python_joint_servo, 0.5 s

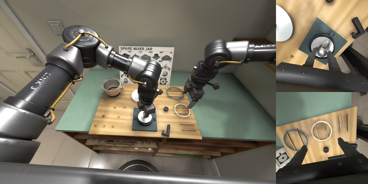R joints 108 36 -116 111 -71 9 72, 496 -266 144, 0 0 -100, -100 -1 0, 96. L joints 99 -5 -108 103 -69 5 130, 419 -23 100, 0 0 -100, -92 -39 0, 35. Torso joints 808. Base. Camera 128 4 621, 65 3 -76, 5 -100 0
right.servo_j([1.885, 0.630, -2.023, 1.932, -1.236, 0.149, 1.262])
right.gripper.move(0.096)
left.servo_j([1.733, -0.089, -1.892, 1.797, -1.210, 0.082, 2.272])
left.gripper.move(0.035)
torso.move(0.808)
base.move(0.000, 0.000, 0.000)

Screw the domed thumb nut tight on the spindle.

right.servo_j([1.884, 0.630, -2.023, 1.931, -1.236, 0.149, 1.262])
left.servo_j([1.744, -0.092, -1.908, 1.795, -1.189, 0.095, 2.052])
left.gripper.move(0.000)
